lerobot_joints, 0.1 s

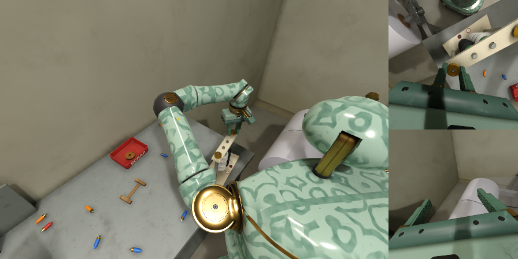R joints 26 4 13 144 148 106 145, 520 -342 1008, 92 -20 -34, -21 -98 2, 110. L joints 124 23 -105 99 -101 98 -130, 490 72 979, 0 0 -100, -13 99 0, 28. Torso joints 242. Base. Camera -115 312 1594, 72 -8 -69, -11 -99 1
{"right_j1.pos": 25.7, "right_j2.pos": 3.6, "right_j3.pos": 13.4, "right_j4.pos": 143.6, "right_j5.pos": 147.8, "right_j6.pos": 106.1, "right_j7.pos": 144.6, "right_grip.pos": 100, "left_j1.pos": 123.6, "left_j2.pos": 22.7, "left_j3.pos": -104.7, "left_j4.pos": 98.8, "left_j5.pos": -100.8, "left_j6.pos": 97.5, "left_j7.pos": -130.2, "left_grip.pos": 25, "t1.pos": 241.6, "forward.pos": 0.0, "left.pos": 0.0, "turn_left.pos": 0.0}

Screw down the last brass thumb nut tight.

{"right_j1.pos": 25.7, "right_j2.pos": 3.6, "right_j3.pos": 13.4, "right_j4.pos": 143.5, "right_j5.pos": 147.8, "right_j6.pos": 106.1, "right_j7.pos": 144.6, "right_grip.pos": 100, "left_j1.pos": 124.2, "left_j2.pos": 22.5, "left_j3.pos": -105.6, "left_j4.pos": 98.6, "left_j5.pos": -99.9, "left_j6.pos": 96.9, "left_j7.pos": -147.2, "left_grip.pos": 39, "t1.pos": 241.6, "forward.pos": 0.0, "left.pos": 0.0, "turn_left.pos": 0.0}
